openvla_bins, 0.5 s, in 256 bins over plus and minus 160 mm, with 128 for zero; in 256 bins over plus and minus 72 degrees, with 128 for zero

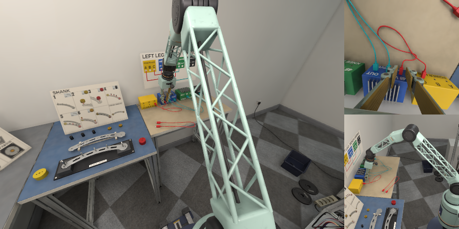R -64 -132 1111, -12 63 76, -89 27 -36, 31. Base. Camera 614, 0 -81 -59

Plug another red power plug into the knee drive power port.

138 140 56 137 94 112 45 128 128 128
